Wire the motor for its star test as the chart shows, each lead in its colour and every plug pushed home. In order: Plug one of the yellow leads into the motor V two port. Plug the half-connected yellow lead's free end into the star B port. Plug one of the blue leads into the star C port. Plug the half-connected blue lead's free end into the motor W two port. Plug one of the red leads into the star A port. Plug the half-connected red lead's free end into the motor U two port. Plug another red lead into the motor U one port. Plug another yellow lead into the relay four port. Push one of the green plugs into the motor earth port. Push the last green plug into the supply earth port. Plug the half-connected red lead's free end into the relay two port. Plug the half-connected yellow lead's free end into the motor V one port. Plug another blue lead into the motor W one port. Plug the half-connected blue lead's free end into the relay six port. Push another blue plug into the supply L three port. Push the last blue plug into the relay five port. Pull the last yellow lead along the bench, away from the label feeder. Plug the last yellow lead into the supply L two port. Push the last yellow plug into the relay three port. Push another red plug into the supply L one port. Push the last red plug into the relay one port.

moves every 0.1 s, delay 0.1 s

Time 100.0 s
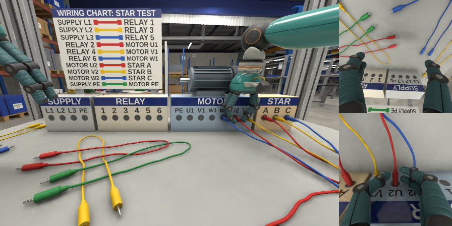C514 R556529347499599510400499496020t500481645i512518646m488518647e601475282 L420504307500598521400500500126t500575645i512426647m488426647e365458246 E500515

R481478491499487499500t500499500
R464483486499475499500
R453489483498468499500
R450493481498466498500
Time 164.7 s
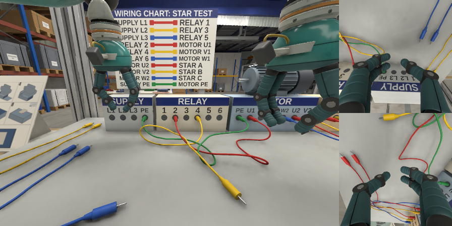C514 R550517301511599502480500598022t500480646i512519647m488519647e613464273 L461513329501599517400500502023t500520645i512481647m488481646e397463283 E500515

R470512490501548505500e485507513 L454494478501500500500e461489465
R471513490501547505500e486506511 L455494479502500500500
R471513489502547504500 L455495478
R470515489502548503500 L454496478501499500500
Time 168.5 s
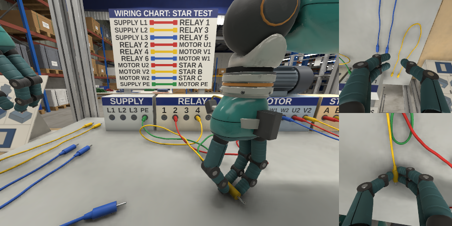C514 R524540291500600499595501532007t500488645i512512647m488512647e598480284 L420508309500597522400500500023t500520645i512481647m488481646e366453246 E500515

R510473510500485500500
R517475516500476499500e512479493
R522480520499469499500e514481491
R525484523499465499500
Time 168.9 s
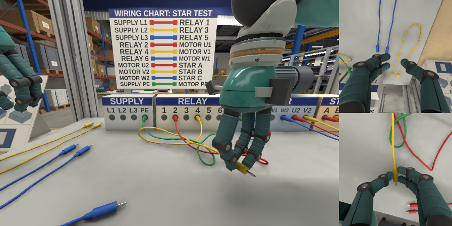C514 R528530295500600500586500552007t500488645i512512647m488512647e601473282 L420508309500597522400500500023t500520645i512481647m488481646e366454245 E500515

R525488523499465499500
R525490523500465499500
R524493523500465499500
R524495522500464499500
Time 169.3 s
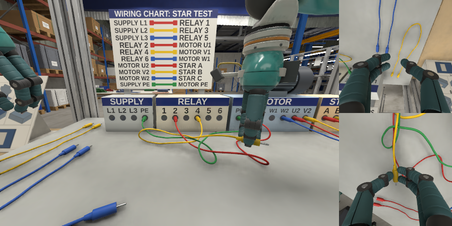C514 R538524305501600499549500587007t500488645i512512647m488512647e606468278 L420508309500597522400500500023t500520645i512481647m488481646e366454245 E500515

R525495522500464499500
R525496522500465499500
R524497523500465498500
R524498523501465498500
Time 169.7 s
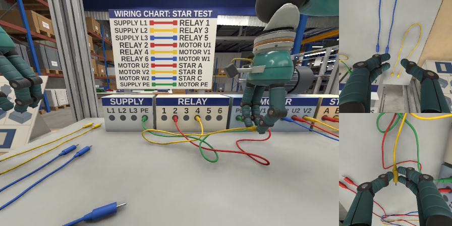C514 R549522315502600499500501600007t500488645i512512647m488512647e610467275 L420508309500597522400500500023t500520645i512481647m488481646e366454245 E500515

R525498523501464499500
R525499522500465499500
R525501522500465499500e503497497
R525502522501464498500
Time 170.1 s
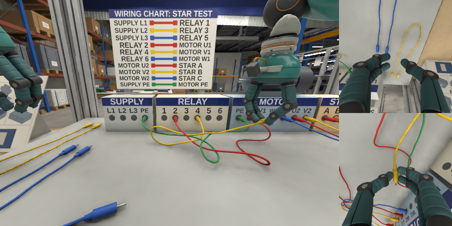C514 R559522324503600501450500587007t500488645i512512647m488512647e612467273 L420508309500597522400500500023t500520645i512481647m488481646e366454245 E500515

R524502522501464498500
R525504522500465499500
R525505523500465499500
R525508523501465499500
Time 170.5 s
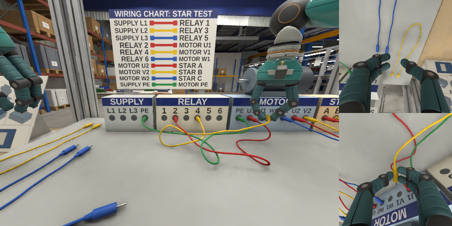C514 R570523334502600503413501550007t500488645i512512647m488512647e613467273 L420508309500597522400500500023t500520645i512481647m488481646e366454245 E500515

R523511522501466499500
R517514516501474499500
R511514509501484499500
R505509504501492499500
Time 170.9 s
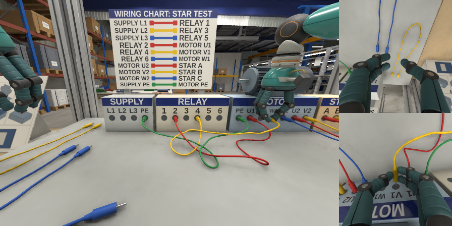C514 R579527343501600505400500506007t500488645i512512647m488512647e612470274 L420508309500597522400500500023t500520645i512481647m488481646e366454245 E500515

hold
R500500500500500500500
hold
Rt500512494i500490496m500490496
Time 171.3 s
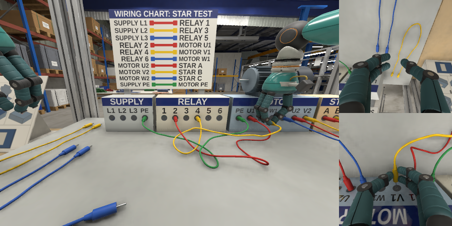C514 R581530344501600506400501499007t500488645i512512647m488512647e612471274 L420508309500597522400500500023t500520645i512481647m488481646e366454245 E500515

R499500502t500514493i500488495m500489495
R498499504t500515493
R498499505
R500499504m500489495
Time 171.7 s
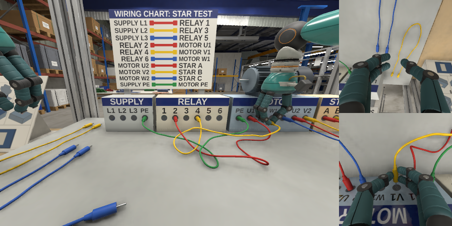C514 R580530345501600505400501500006t500488645i512512647m488512646e611471274 L420508309500597522400500500023t500520645i512481647m488481646e366454245 E500515

R501500504
R500500505
R499500506
R500500506
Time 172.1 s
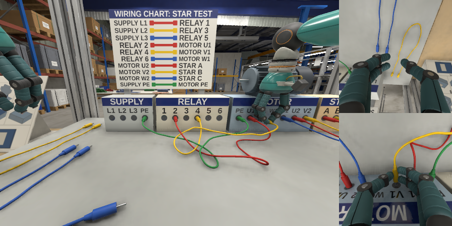C514 R580530347501600505400501500006t500488645i512512647m488512646e610471276 L420508309500597522400500500023t500520645i512481647m488481646e366454246 E500515

hold
R500500503
hold
hold
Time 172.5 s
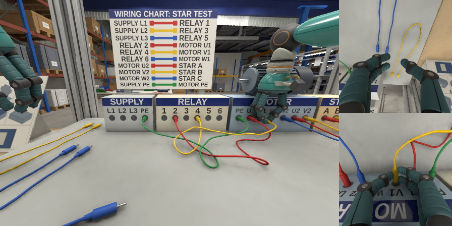C514 R580530348501600505400501500006t500488645i512512647m488512646e608472277 L420508309500597522400500500023t500520645i512481647m488481646e366454246 E500515

R500500500500500500500t500511496i500491497m500491497
R500501499t500504499i500497499m500497499
R501503496504499501500t500499500i500501500m500501500
R501504494508497501500t500498500i500502500m500502500e518497484
R501503494507497501500t500497500i500503500m500503500
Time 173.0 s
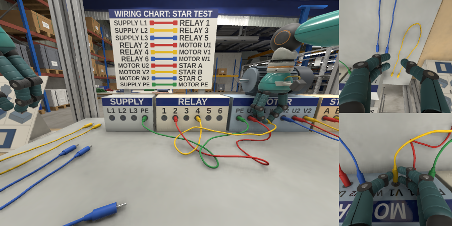C514 R580530347500600507400500499008t500487646i512513647m488512646e610472275 L420508309500597522400501500023t500520645i512481647m488481646e366454245 E500515

hold
hold
hold
Rt500505500i500495500m500496500
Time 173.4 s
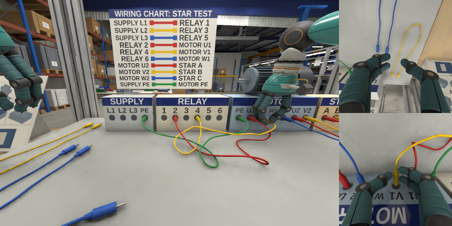C514 R580530346499599514400500497014t500484646i512515647m488515647e614470272 L420508309500597522400500500023t500520645i512481647m488481646e366454245 E500515

R499500500499501500500t500506500m500495500
R498499501499502500500t500506500i500494500
Rt500501500i500497500m500500499
R500500501t500511495i500492497m500492497
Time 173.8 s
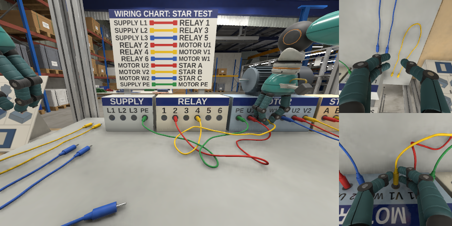C514 R580530346499599513400500498009t500487647i512512647m488513647e613471272 L420508309500597522400500500023t500520645i512481647m488481646e366454246 E500515

R501500501498499500500t500520489i500485493m500485493
R501499501t500527484i500479489m500479490
R500499503498499500500t500527485
R500499504m500479491
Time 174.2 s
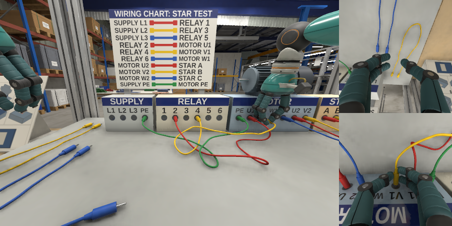C514 R580530346499599511400500498005t500489645i512511647m488512646e612471273 L420508309500597522400500500023t500520645i512481647m488481646e366454246 E500515

R500499505
R500499506
R499500507
R499500508
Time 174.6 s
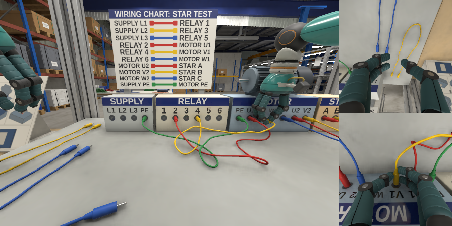C514 R580530347499600509400500497005t500490645i512511647m488513646e611471275 L420508309500597523400500500023t500520645i512481647m488481646e366454246 E500515

R500499509
R500499509
hold
hold
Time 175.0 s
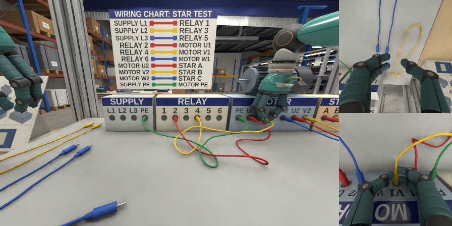C514 R580530349499600508400500497005t500489645i512511647m488512646e610471276 L420508309500597523400500500023t500520645i512481647m488481646e366454246 E500515

R499500507502500500500
hold
hold
R499500503
